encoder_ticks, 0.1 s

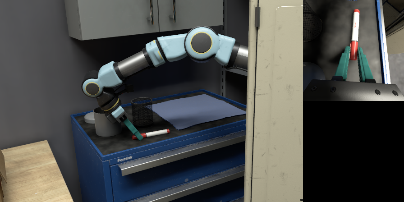R joints -3 65 17 50 -28 98 -19, 765 -84 15, -43 -34 -84, -62 79 0, 19. Torso joints 728. Camera 339 890 471, 34 -89 -30, -94 -34 -6
2010,2785,2243,2621,1732,3165,1832,19,728

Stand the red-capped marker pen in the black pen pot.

2018,2757,2247,2650,1740,3143,1847,0,728
